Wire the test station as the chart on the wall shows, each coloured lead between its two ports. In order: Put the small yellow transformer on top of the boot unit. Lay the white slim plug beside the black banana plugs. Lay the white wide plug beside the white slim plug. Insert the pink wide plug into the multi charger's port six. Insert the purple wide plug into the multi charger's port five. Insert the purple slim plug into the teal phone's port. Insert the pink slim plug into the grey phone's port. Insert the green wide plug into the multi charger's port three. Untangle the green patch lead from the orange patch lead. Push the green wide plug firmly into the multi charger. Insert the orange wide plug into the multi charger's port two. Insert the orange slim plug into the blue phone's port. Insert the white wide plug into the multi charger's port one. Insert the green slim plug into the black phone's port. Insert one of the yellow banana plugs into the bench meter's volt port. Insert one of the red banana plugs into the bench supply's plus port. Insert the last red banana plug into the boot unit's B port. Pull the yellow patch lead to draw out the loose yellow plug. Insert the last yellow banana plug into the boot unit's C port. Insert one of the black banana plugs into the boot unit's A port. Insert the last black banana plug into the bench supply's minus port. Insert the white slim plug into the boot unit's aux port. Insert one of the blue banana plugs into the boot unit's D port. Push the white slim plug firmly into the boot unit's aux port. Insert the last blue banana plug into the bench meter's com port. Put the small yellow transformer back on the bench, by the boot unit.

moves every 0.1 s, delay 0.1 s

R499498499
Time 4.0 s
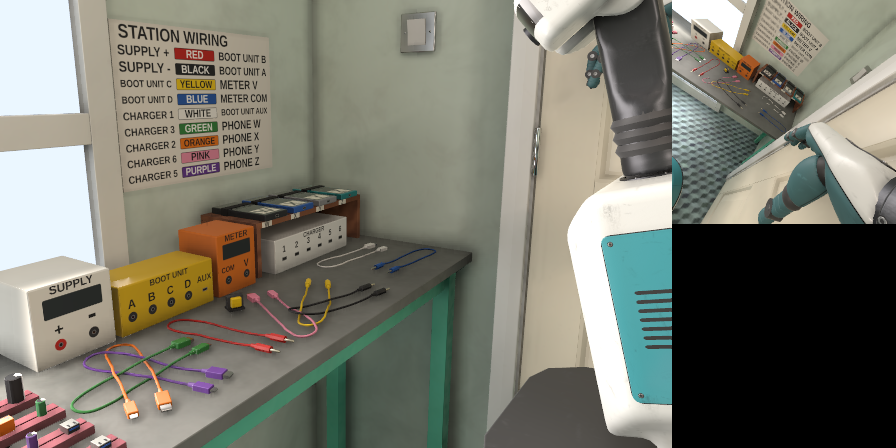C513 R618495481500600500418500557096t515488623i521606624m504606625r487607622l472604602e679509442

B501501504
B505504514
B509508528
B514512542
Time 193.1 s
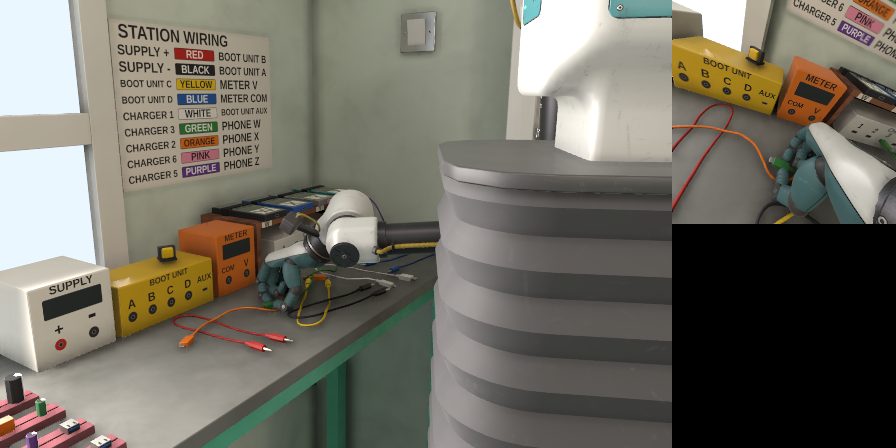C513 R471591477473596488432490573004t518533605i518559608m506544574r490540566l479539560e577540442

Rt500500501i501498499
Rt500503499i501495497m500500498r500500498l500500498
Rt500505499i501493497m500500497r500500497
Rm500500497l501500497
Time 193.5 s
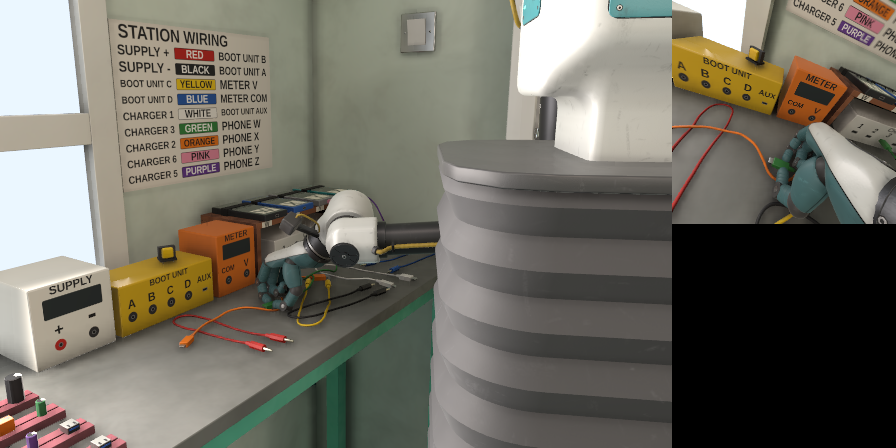C513 R471591478473596488432490573002t518534605i519558608m506544574r490540566l479539559e577540442

R500500500i501493497m500500497r500500497
R500496500t500505499m500500497r500500497l501501497
R499491499m500500497r500500497
R498484499m500500497r500500497l500500498
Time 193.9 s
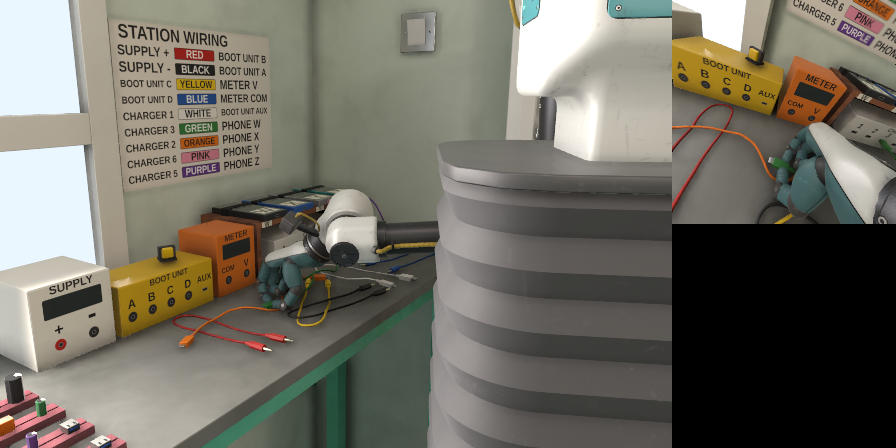C513 R471591478473596488432490573002t518534606i518558608m507544570r490540562l479540556e577540442

R496476497501498500500t500503499i501495498m500500497r500501497l500500498
R495469496501496500500i501496498m500500497
R493466495500495500500m500500499l500501499
R493466495500495500500r500501500l500501500
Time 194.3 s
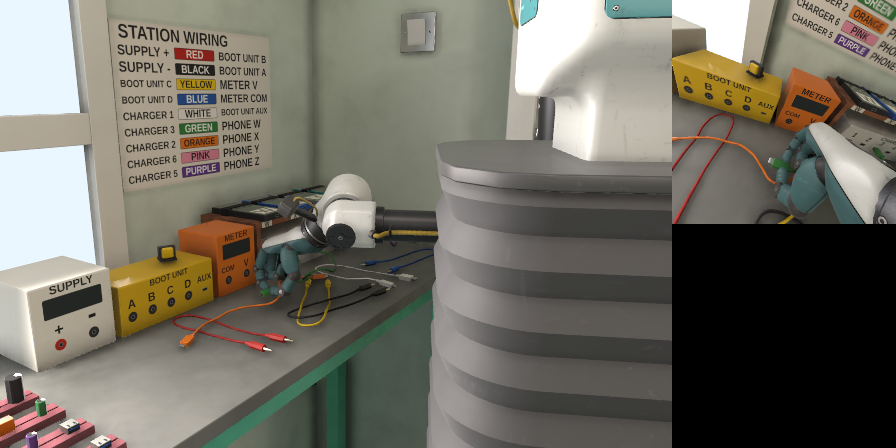C513 R470583477474596488431490571002t518534606i518557608m507544566r490541559l479540553e577540443

R492467495500494500500m500500501
R493467495500494500500
R492467495500495500500
R492467495500495500500
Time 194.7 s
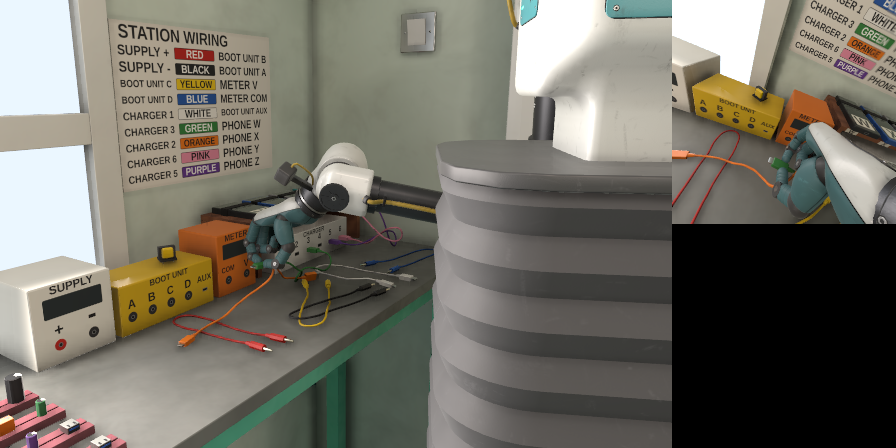C513 R468571475474596486426489566002t518534606i519557608m507544566r490542559l479541553e575540445

R492467495500495500500
R493468496500495500500
R496479497500496500500
hold
